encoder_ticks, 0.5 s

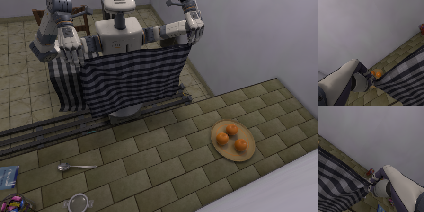R joints 127 45 -60 79 75 -106 29, 521 -309 454, 27 0 -96, 96 0 27, 0, tips 13 44 124, 22 54 127, 4 57 125, -12 45 120, -28 50 109. L joints 131 38 -66 81 78 -104 39, 524 223 457, 27 0 -96, -96 0 -27, 0, tips 13 -45 124, 21 -50 126, 4 -52 126, -12 -47 122, -27 -49 109. Torso joints 537. Camera 1170 -318 1044, -48 33 -82, 40 91 13
3498,2564,1361,2945,2906,840,2375,0,13,44,124,22,54,127,4,57,125,-12,45,120,-28,50,109,3536,2481,1294,2967,2932,864,2492,0,13,-45,124,21,-50,126,4,-52,126,-12,-47,122,-27,-49,109,537

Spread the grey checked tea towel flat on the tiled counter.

3498,2564,1362,2946,2906,840,2375,0,20,79,105,19,30,116,4,48,121,-12,45,120,-28,50,109,3536,2481,1294,2968,2932,863,2492,0,20,-77,106,19,-30,116,5,-41,120,-12,-48,122,-27,-49,109,537
